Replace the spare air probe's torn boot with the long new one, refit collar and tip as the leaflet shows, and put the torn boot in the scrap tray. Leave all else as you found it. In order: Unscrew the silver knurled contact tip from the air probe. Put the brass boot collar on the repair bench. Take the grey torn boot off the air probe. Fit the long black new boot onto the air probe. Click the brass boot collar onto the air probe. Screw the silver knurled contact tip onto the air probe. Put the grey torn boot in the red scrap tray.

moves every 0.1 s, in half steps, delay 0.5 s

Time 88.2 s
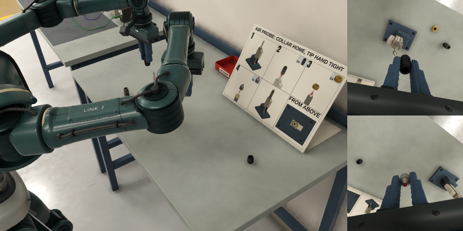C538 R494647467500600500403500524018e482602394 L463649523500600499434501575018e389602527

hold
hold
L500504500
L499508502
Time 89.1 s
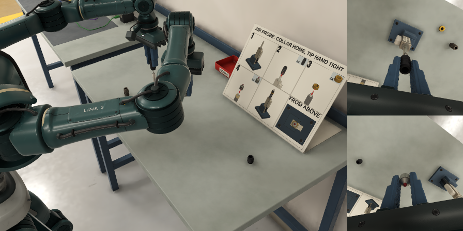C538 R494647467500600500403500524018e482603394 L467652520500600499434501575018e392603522

hold
hold
L500502500
L500504500e497492500
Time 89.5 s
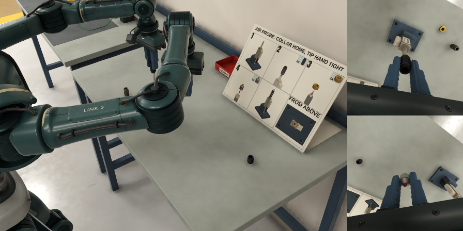C538 R494647467500600500403500524018e482603394 L467655520500600499434501575018e392605523

L500506500e500498500
L500504500e500502500
L500506500
L500504500
L500504500
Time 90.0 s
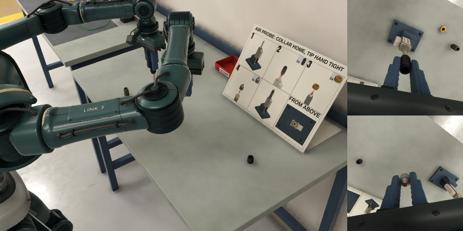C538 R494647467500600500403500524018e482603394 L467656520500600499434501575018e392605523

L500504500
L500504500
L500506500
hold
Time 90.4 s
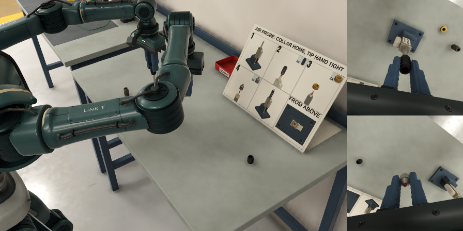C538 R494647467500600500403500524018e482603394 L467657520500600499434501575018e392605523

L499504502
hold
hold
hold
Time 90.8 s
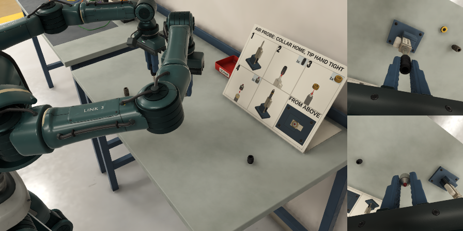C538 R494647467500600500403500524018e482603394 L467658520500600499434501575018e392605523

L502506501
L502510501
L500512500
L500510500
L500510500
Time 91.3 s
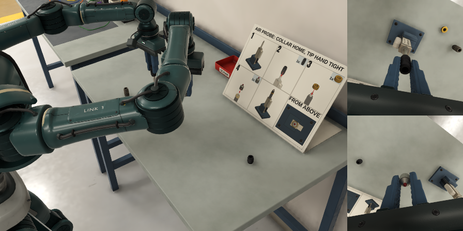C538 R494647467500600500403500524018e482603394 L467658520500600499434501575018e392606523

L500510500
L500510500
L500510500
L500510500
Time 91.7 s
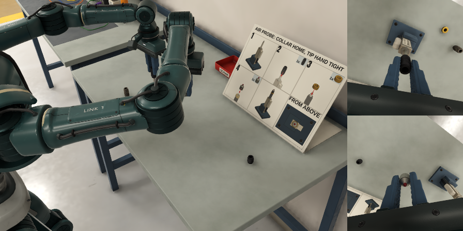C538 R494647467500600500403500524018e482603394 L467660520500600499434501575018e392607523

L500512500
L500512500
L500510500
L500508500
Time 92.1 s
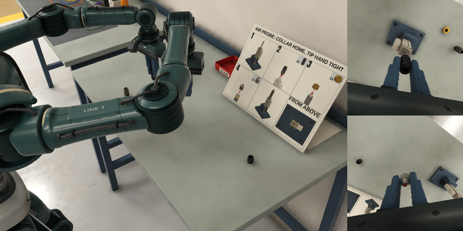C538 R494647467500600500403500524018e482603394 L467662520500600499434501575018e392608523

L499510502
L499510502
L500510500
L502508501
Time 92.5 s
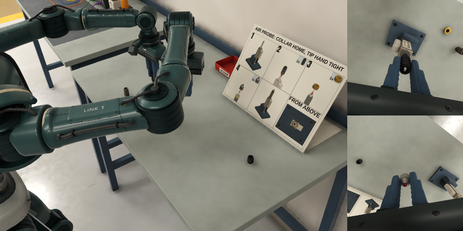C538 R494647467500600500403500524018e482603394 L467665520500600499434501575018e392609523

L502506501
L499504502
L500506500
hold
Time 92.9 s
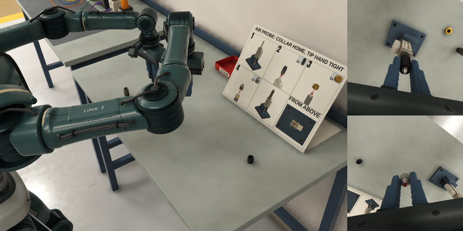C538 R494647467500600500403500524018e482603394 L467667520500600499434501575018e392610524

L502504501
L500504500
L500506500
L502506501
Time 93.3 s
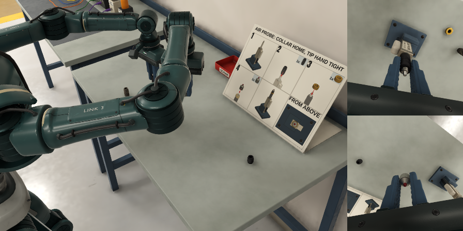C538 R494647467500600500403500524018e482603394 L467668520500600499434501575018e392611523

hold
L502508501
hold
hold
